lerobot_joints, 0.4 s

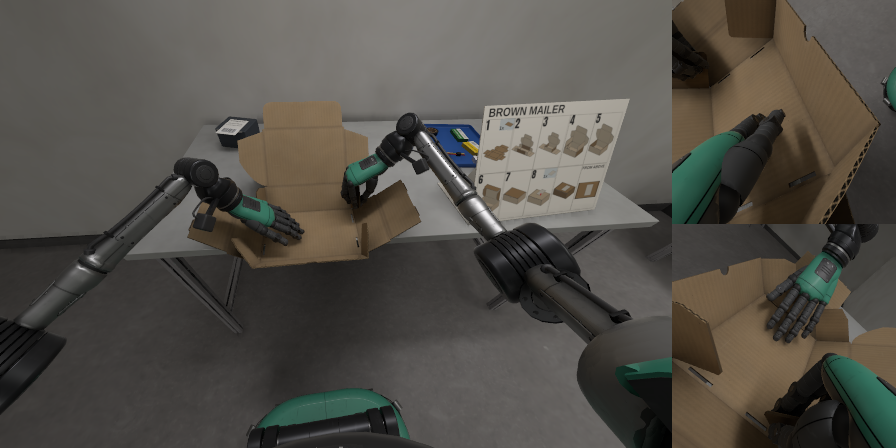R joints 60 21 -30 62 77 -93 -74, 581 -133 852, 0 6 -100, -8 100 6, 0, tips 15 38 124, 21 50 126, 5 51 123, -12 51 122, -27 50 110. L joints 52 34 -45 91 69 -84 -45, 510 127 813, -1 21 -98, -12 97 21, 30, tips 55 -104 74, 27 -143 97, 4 -154 101, -17 -144 98, -40 -122 85. Torso joints 224. Base. Head -8 40. Camera 147 -11 1272, 65 -10 -75, -13 -99 2
{"right_j1.pos": 60.3, "right_j2.pos": 21.2, "right_j3.pos": -30.4, "right_j4.pos": 61.9, "right_j5.pos": 77.2, "right_j6.pos": -93.4, "right_j7.pos": -73.8, "right_grip.pos": 0, "right_thumb_x.pos": 14.8, "right_thumb_y.pos": 38.3, "right_thumb_z.pos": 124.2, "right_index_x.pos": 20.9, "right_index_y.pos": 50.2, "right_index_z.pos": 125.6, "right_middle_x.pos": 4.6, "right_middle_y.pos": 51.2, "right_middle_z.pos": 123.3, "right_ring_x.pos": -12.2, "right_ring_y.pos": 51.1, "right_ring_z.pos": 121.9, "right_little_x.pos": -26.9, "right_little_y.pos": 50.1, "right_little_z.pos": 109.5, "left_j1.pos": 52.2, "left_j2.pos": 34.2, "left_j3.pos": -44.7, "left_j4.pos": 91.2, "left_j5.pos": 69.4, "left_j6.pos": -84.2, "left_j7.pos": -44.6, "left_grip.pos": 31, "left_thumb_x.pos": 55.3, "left_thumb_y.pos": -103.8, "left_thumb_z.pos": 74.3, "left_index_x.pos": 26.8, "left_index_y.pos": -143.1, "left_index_z.pos": 97.0, "left_middle_x.pos": 4.3, "left_middle_y.pos": -154.4, "left_middle_z.pos": 101.1, "left_ring_x.pos": -17.5, "left_ring_y.pos": -144.5, "left_ring_z.pos": 97.8, "left_little_x.pos": -39.6, "left_little_y.pos": -122.4, "left_little_z.pos": 85.1, "t1.pos": 224.1, "forward.pos": 0.0, "left.pos": 0.0, "turn_left.pos": 0.0, "pan.pos": -7.6, "tilt.pos": 40.1}

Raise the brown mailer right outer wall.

{"right_j1.pos": 48.4, "right_j2.pos": 26.4, "right_j3.pos": -31.0, "right_j4.pos": 81.9, "right_j5.pos": 68.4, "right_j6.pos": -82.3, "right_j7.pos": -59.1, "right_grip.pos": 0, "right_thumb_x.pos": 18.7, "right_thumb_y.pos": 68.3, "right_thumb_z.pos": 109.6, "right_index_x.pos": 19.2, "right_index_y.pos": 33.3, "right_index_z.pos": 117.6, "right_middle_x.pos": 4.6, "right_middle_y.pos": 48.2, "right_middle_z.pos": 122.3, "right_ring_x.pos": -11.9, "right_ring_y.pos": 47.8, "right_ring_z.pos": 120.1, "right_little_x.pos": -26.6, "right_little_y.pos": 47.3, "right_little_z.pos": 108.3, "left_j1.pos": 52.5, "left_j2.pos": 33.9, "left_j3.pos": -45.0, "left_j4.pos": 90.8, "left_j5.pos": 69.1, "left_j6.pos": -84.6, "left_j7.pos": -44.6, "left_grip.pos": 30, "left_thumb_x.pos": 55.3, "left_thumb_y.pos": -103.7, "left_thumb_z.pos": 74.4, "left_index_x.pos": 27.0, "left_index_y.pos": -143.5, "left_index_z.pos": 96.7, "left_middle_x.pos": 4.8, "left_middle_y.pos": -152.3, "left_middle_z.pos": 103.2, "left_ring_x.pos": -17.6, "left_ring_y.pos": -144.5, "left_ring_z.pos": 97.8, "left_little_x.pos": -39.9, "left_little_y.pos": -122.5, "left_little_z.pos": 84.8, "t1.pos": 223.6, "forward.pos": 0.1, "left.pos": 0.0, "turn_left.pos": 0.0, "pan.pos": -7.6, "tilt.pos": 40.1}
